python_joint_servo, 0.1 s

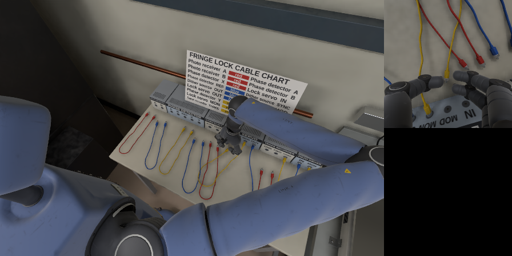R joints 104 49 -117 123 -68 -2 92, 624 -249 46, 2 6 -100, 34 94 6, 17, tips 0 -20 158, 15 19 160, -15 19 160. Torso joints 747. Base. Camera 135 -369 1001, 45 31 -84, 47 -88 -7
arm.servo_j([1.808, 0.852, -2.051, 2.144, -1.180, -0.031, 1.598])
arm.gripper.move(0.017)
arm.move_thumb(0.000, -0.020, 0.158)
arm.move_index(0.015, 0.019, 0.160)
arm.move_middle(-0.015, 0.019, 0.160)
torso.move(0.747)
base.move(0.000, 0.000, 0.000)

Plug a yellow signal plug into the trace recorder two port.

arm.servo_j([1.784, 0.845, -2.072, 2.141, -1.145, -0.065, 1.592])
torso.move(0.746)
